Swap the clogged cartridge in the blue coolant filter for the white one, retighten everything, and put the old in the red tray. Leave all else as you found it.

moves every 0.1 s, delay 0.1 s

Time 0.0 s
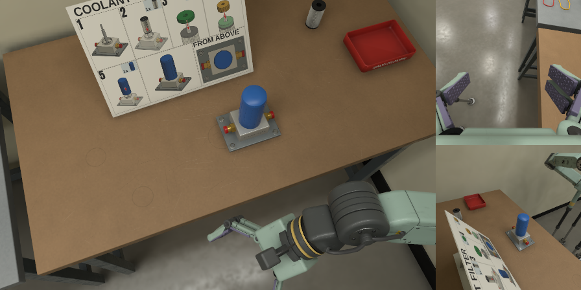C566 R509665263432568473457492590120e638645270

hold
B503498500
B511492500
B523485500
B534477500
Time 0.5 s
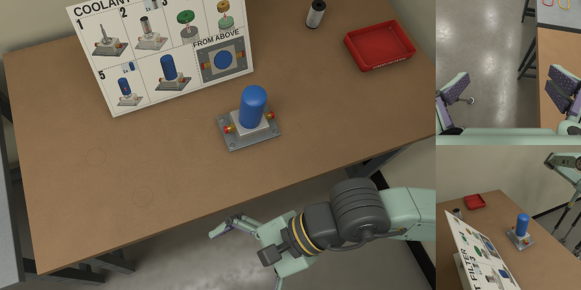C566 R511665268432568473457491590120e641645275

B543471500
B549466500
B553463500
B555462500
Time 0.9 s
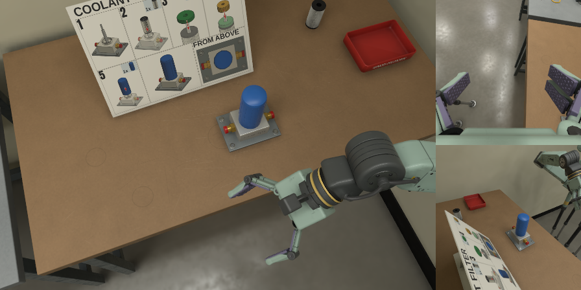C566 R520665286432568473457492590120e648645289

B553464500
B549467500
B542472500
B532478500
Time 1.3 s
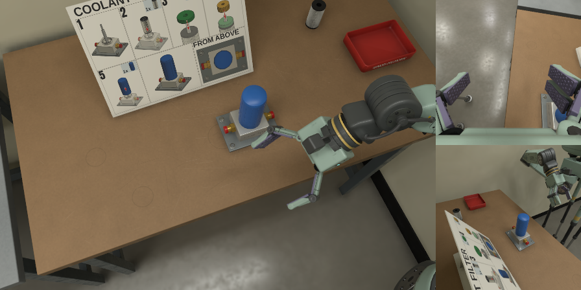C566 R532665312432568473457492590120e661645318

B522485500
B510493500
hold
hold
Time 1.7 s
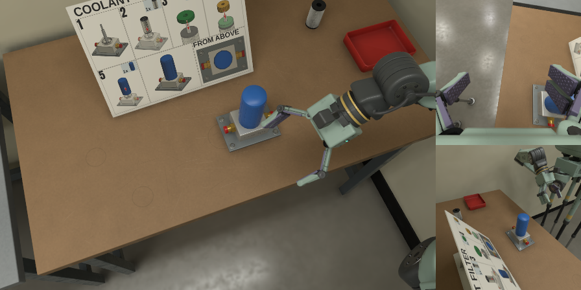C566 R535665318432568473457492590120e664645325

hold
hold
hold
hold
R499500504495506495500e496493500
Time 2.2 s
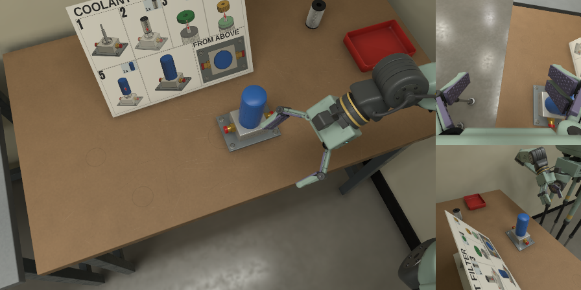C566 R535665318432568473457492590120e664645324

R497501510489514490500e490492504
R495501516481525483500e481493511
R494502521476534478500e474496517
R493501525473542474500e467498522
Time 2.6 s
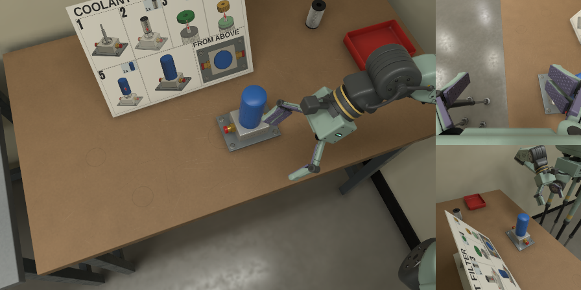C566 R534665324439576476489521597120e657642328

R493501526474545474500e463503525
R492501527476548474500e460507526
R492502527479549475500e459508523
R492502526482551476500e460503518
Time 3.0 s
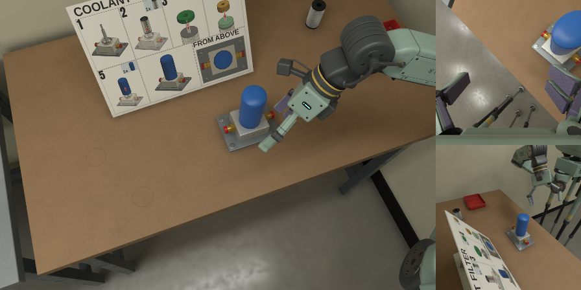C566 R531665333454587481551543575120e646644336

R493502527484553477500e462495511
R493501527487554478500e464489506
R493501527490554480500e464487503
R492501526493555481500e466482498
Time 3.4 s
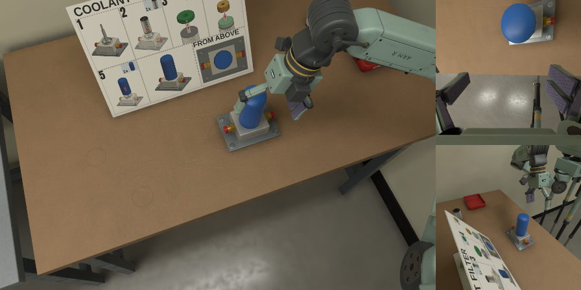C566 R528666346475596490597525498120e626641342

R493502526495556482500e465485498
R493501525498554484500e467484495
R494501524500550486500e468488496
R495500519502540489500e473494498
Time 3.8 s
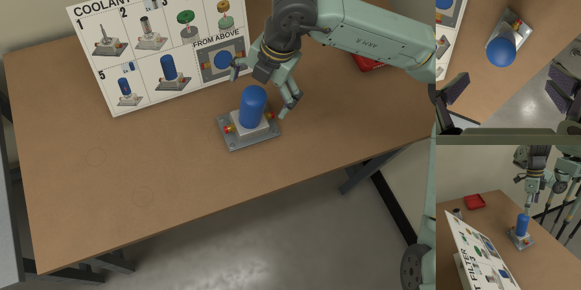C566 R525667356493600497570502429120e613635340

R496500512503528493500e481497499
R498500506502514496500
hold
hold
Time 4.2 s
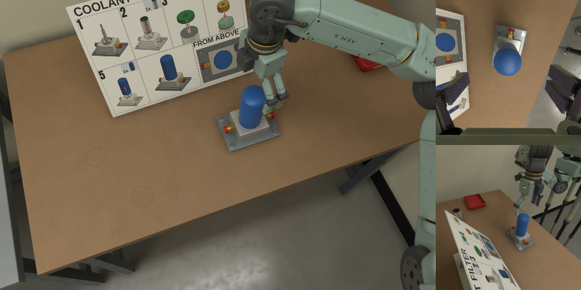C566 R524666360500600500549500413120e607635340

hold
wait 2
R500501499
hold
hold
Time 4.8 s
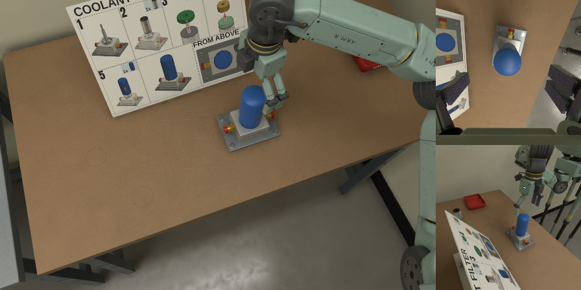C566 R524667359500600500550500413120e607635340

hold
R502507502500501500460
R503515504500502501460
R503522504500501501460
R501524502500500500460
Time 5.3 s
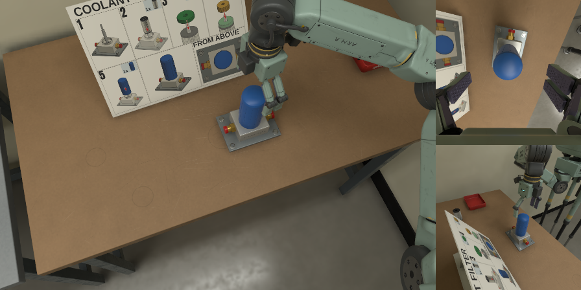C566 R525672360499600500549500413109e610637341

R500525501
R500525500
R501522500
R500518500500500500460
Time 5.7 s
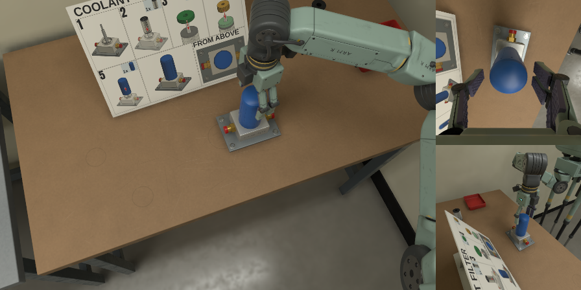C566 R525681361500600500549500413078e611640343

R500511500500500500460
R500503500500500500460
R500500500500500500460
R500499500500500500460
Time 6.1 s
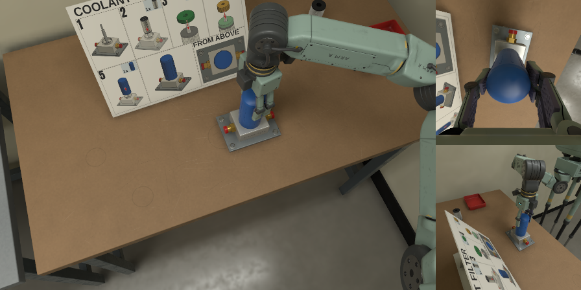C566 R525685361500600500549500413058e612642344

R500499500500500500490
R500499500500500500490
R500499500500500500490
R500499500500497500500
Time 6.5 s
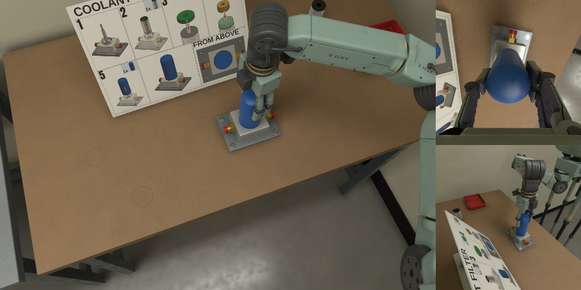C566 R525685361500600500549500413058e612642344

R500499500500477500500
R500499500500455500500
R499499500500443500500
R500499500500440500500e497518507
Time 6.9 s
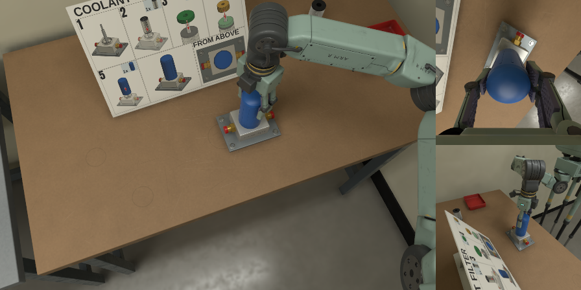C566 R525685361500600500585500448058e611645345

R500499500500442500500
R500499500500442500500
R500499500500441500500e500503501
R500499500500441500500e501500500
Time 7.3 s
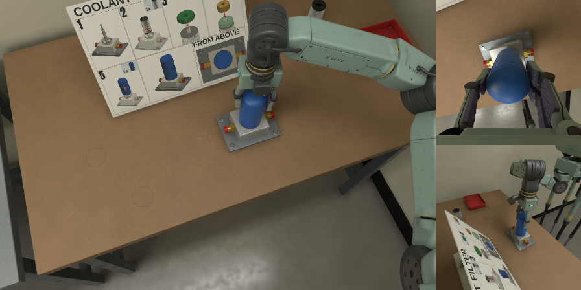C566 R525685361500600500596500528058e610650347

R500499500500441500500
R500499500500441500500e501497499
R500499500500441500500
R500499500500442500500
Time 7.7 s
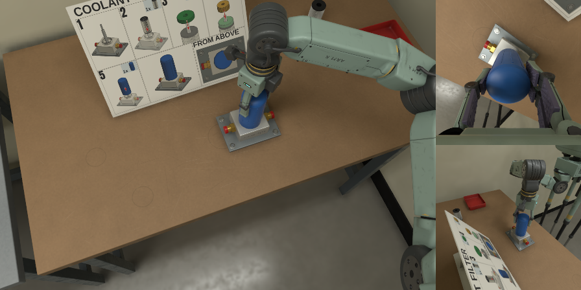C566 R525685361500600500544500590058e610650347

R500499500500441500500e501498499
R501499500500442500500
R501499500500443500500
R501499500500442500500e501497499
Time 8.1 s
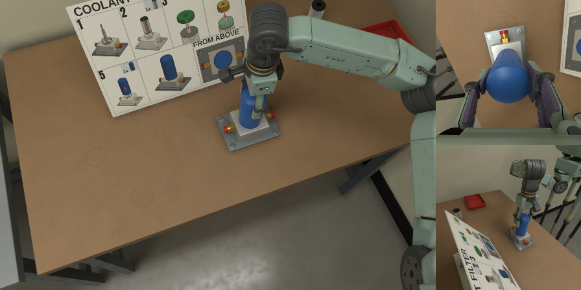C566 R525685361500600500464500593058e610651347

R500499500500441500500
R500499500500441500500
R500499501500442500500e501497499
R500499501500442500500
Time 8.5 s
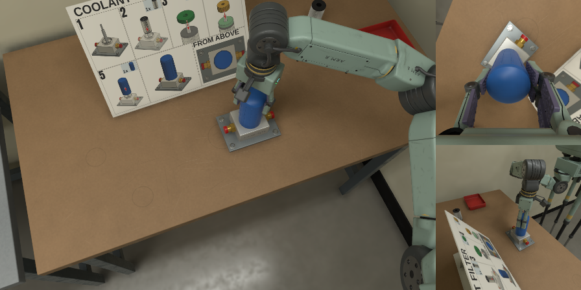C566 R525685360500600500406500535058e610651347

R500499501501441500500e500501500
R500499501501442500500e500498499
R500499501500442500500e501496498
R500499501500445500515
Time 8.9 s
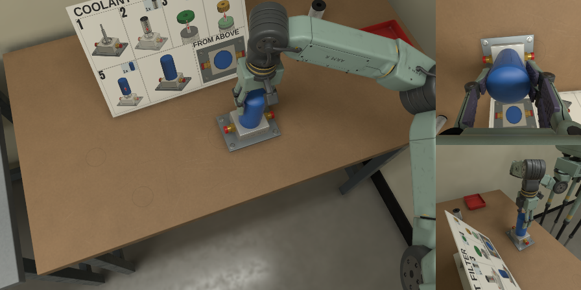C566 R525685360500600500411500454058e610650347

R500499501500465500511
hold
hold
R499501499500504500500
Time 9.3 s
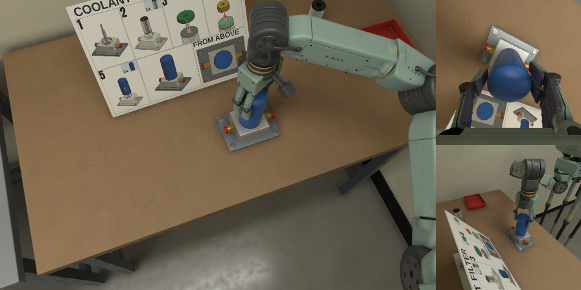C566 R525684361500600500429500429073e610651347

R500501500500523500500
R500500500500544500500
R500499500500556500500
R500500500500558500500
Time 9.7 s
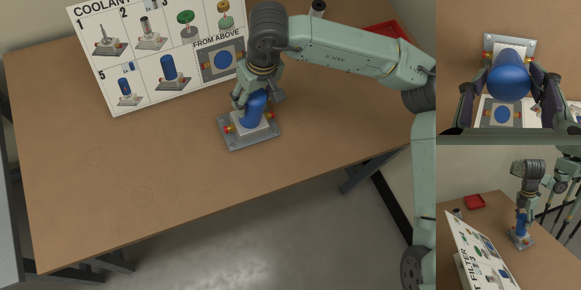C566 R525684361500600500404500473069e611648346

R500500500500558500500
R501500500500559500500
R500500500500557500500
R500500500500558501500
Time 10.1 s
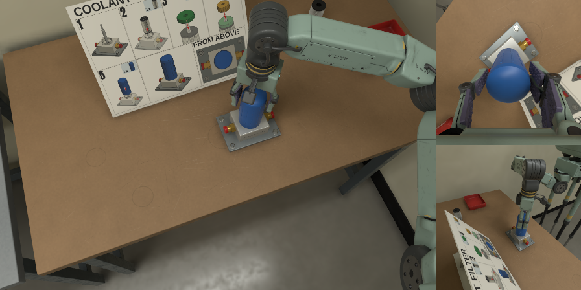C566 R525684361500600500415500553069e612642344

R500500500500558500500e502496498
R500499500500559500500
R500500500500559500500e500503502
R500500500500558500500
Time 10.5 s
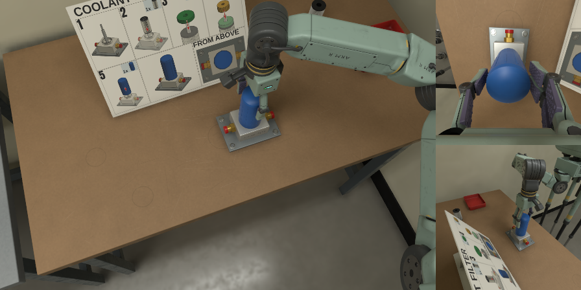C566 R525684361500600500483500598069e612640343

R500501500500558501500e501502501
R500500500500558500500e500501500
R500500500500558500500e500500500
R500500500500558500500e500501500
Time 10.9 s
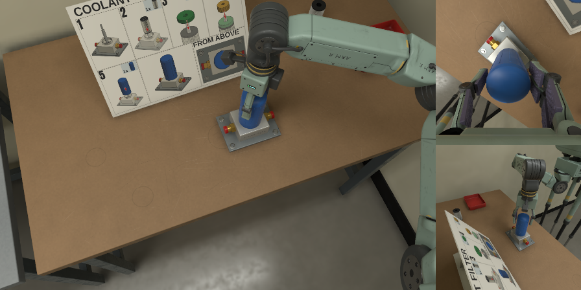C566 R525684361500600500561500579069e612641343

R500500500500558500500
R500500500500558500500e500502501
R500499500500557500500
R500500500500559501500e502502501
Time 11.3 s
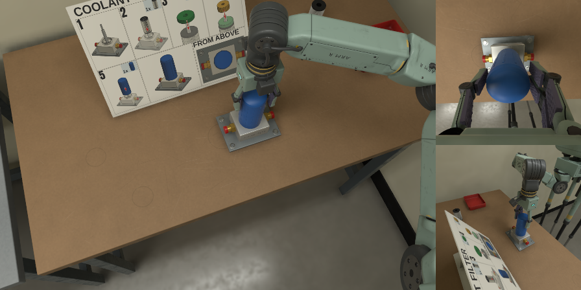C566 R525684361500600500598500519069e612640343

R500500500500558500500e500503501
R500500500499558500500
R500500500500558500500e500500500
R500500500500554500460
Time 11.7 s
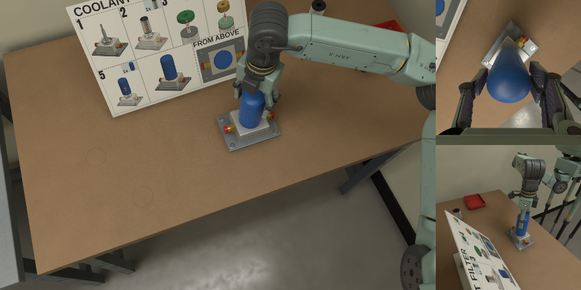C566 R525684361500600500572500431069e612640343

R500501500500534500460
R500500500500514500460
R500499500500502500460
R500499500500500500460
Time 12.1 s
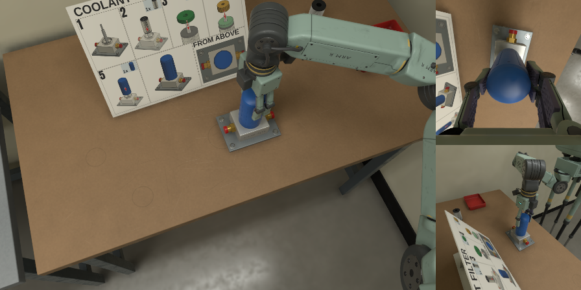C566 R525685361500600500548500412059e612639342

R500499500500500500490
R500499500500500500490
R500499500500500500490
hold
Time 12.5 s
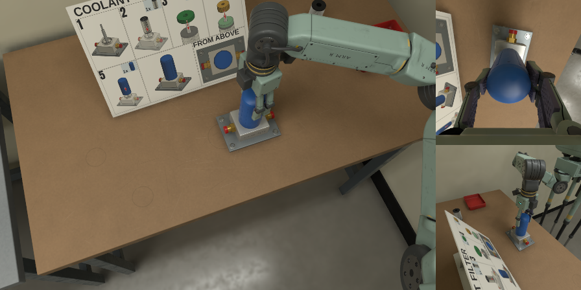C566 R525685361500600500548500412058e612639342

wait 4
R500498500
hold
hold
R500498500500477500500
R500498500500453500500
R500498500500443500500e498518508
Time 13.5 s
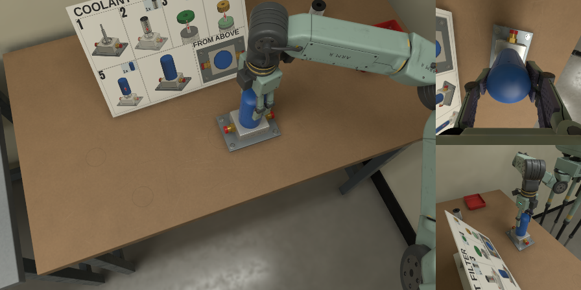C566 R525685361500600500566500425058e612641343

R500498500500443500500
R500498500500442500500
R500498500500441500500
R500498500500442500500
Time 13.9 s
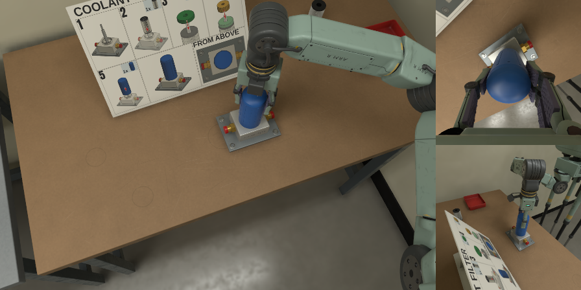C566 R525685361500600500600500498058e611648346

R501498500500442500500
R501498500500442500500e500500500
R501498500500441500500
R500498500500441500500e499500500
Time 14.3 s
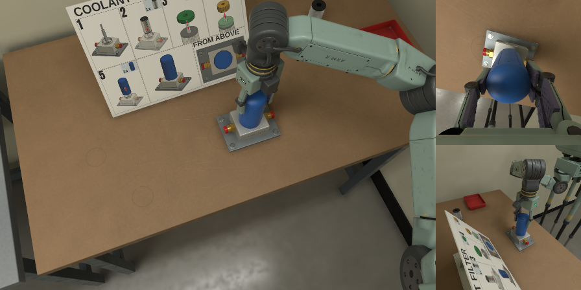C566 R525684361500600500570500572058e610650347

R500498501500441500500e500497499
R500498501500441500500
R500498501500442500500e499503501
R500498501500441500500e501498499
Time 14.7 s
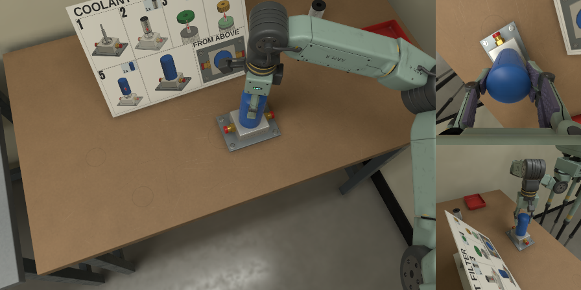C566 R525684361500600500493500600058e610651347

R500498501500442500500
R500498501500441500500e501495498
R500498501500443500500e501495498
R500498501500443500500
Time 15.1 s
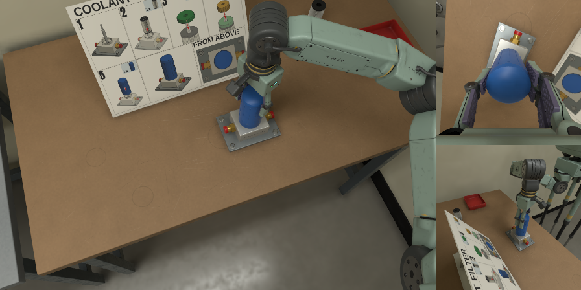C566 R525684361500600500422500562058e610649347

R500498501500441500500e500500500
R500498501500441500500e501497499
R500498501500442500500
R500498501500442501500e500500500
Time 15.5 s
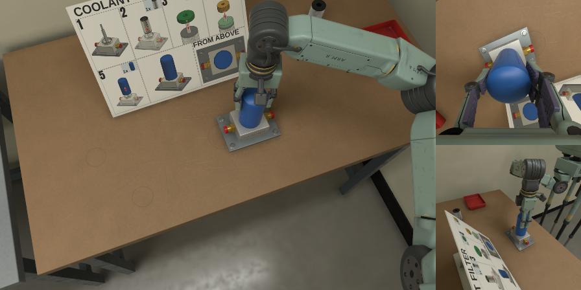C566 R525684361500600500401500483058e610650347

R500498500500446501514e502495498
R500498500500464501511
R500499500500486500500
hold
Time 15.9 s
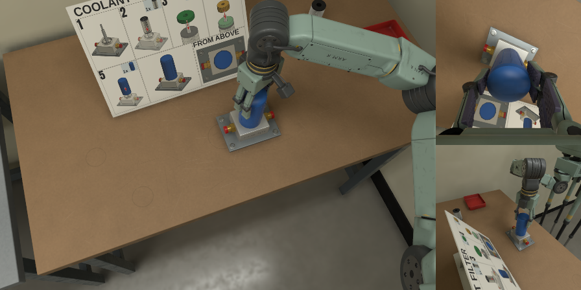C566 R525683361500600500429500429069e610649347

R500501500500504500500
R500501500500523500500
R500500500500544500500
R500500500500557500500
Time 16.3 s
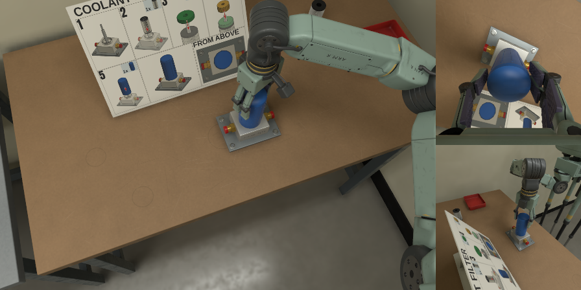C566 R525684361500600500416500445069e611647346

R500500500500558500500
R500500500500558500500
R500500500500557501500
R500499500500559501500e502491496
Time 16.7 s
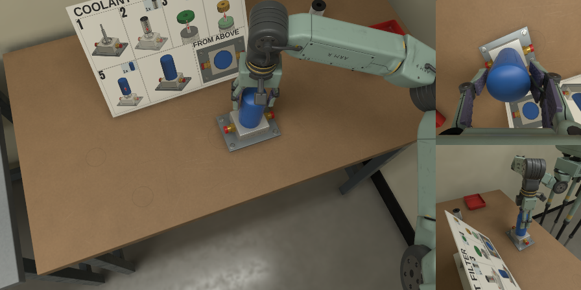C566 R525684361500600500403500524069e612641344

R500500500500559500500e501496498
R500500500500557500500e500497499
R500500500500557500500e499502501
R500500500500559500500
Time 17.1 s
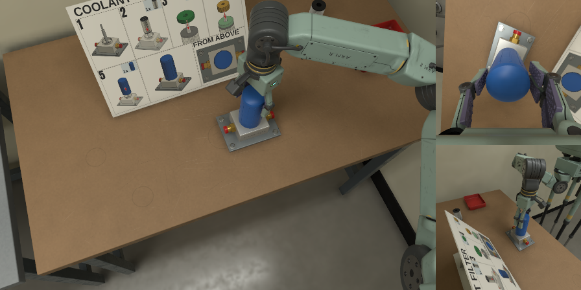C566 R525684361500600501453500588069e612640343

R500500500500558501500e500502501
R500499500500558501500
R500500500499557500500e500505502
R500500500500558500500
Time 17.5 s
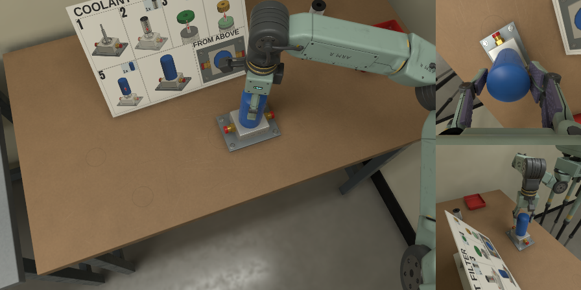C566 R525684361500600500534500594069e612640343

R500501500500557500500e500502501
R500499500500558500500e500501501
R500500500499559500500e500501500
R500500500500559500500e500501500
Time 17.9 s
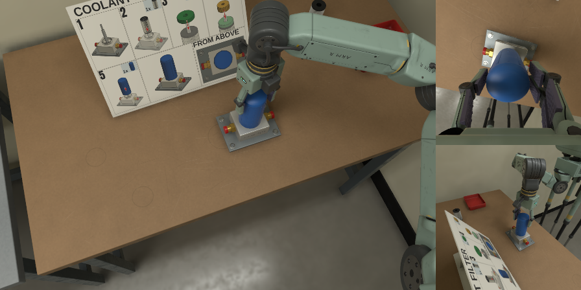C566 R525684361500600500587500549069e612641343

R500500500500559500500
R500500500500557500500e500501501
R500500500500557500500e500500500
R500501500500557500500e500502501
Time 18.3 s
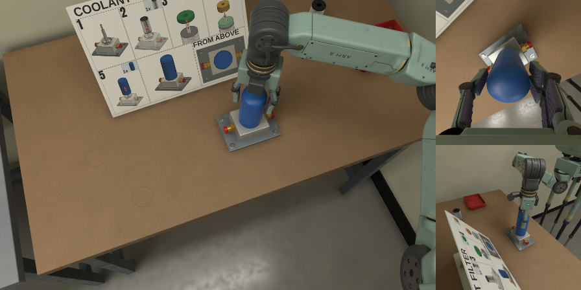C566 R525684361500600500590500457069e612640343

R500500500500554500460e500502501
R500500500500534500460
R500500500500514500460
R500499500500503500460
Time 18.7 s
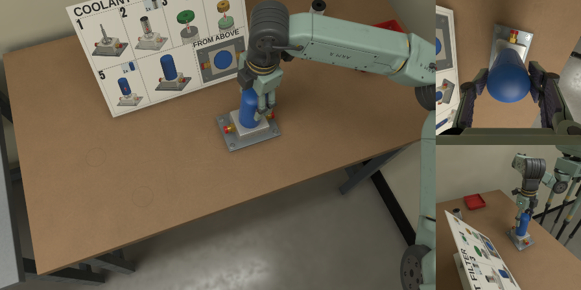C566 R525684361500600500549500413060e612641343

R500499500500500500490
R500499500500500500490
R500499500500500500490
hold
